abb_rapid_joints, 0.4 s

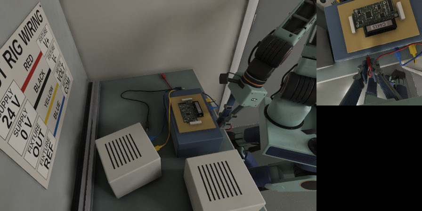R joints -79 -25 -31 140 -25 48 37, 278 181 910, 26 13 -96, 45 -89 0, 11. Torso joints 196. Base. Camera 344 666 1447, 24 -66 -71, -95 -30 -4
MoveAbsJ [-79.2,-25.0,-30.6,140.0,-25.5,48.4,37.3], vmax, fine, tool0;
g_MoveTo 10.9;
Set_torso [196.4];
Set_base [0.0,0.0,0.0];

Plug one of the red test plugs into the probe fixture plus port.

MoveAbsJ [-78.8,-23.3,-31.6,139.6,-26.2,45.4,37.0], vmax, fine, tool0;
g_MoveTo 0.0;
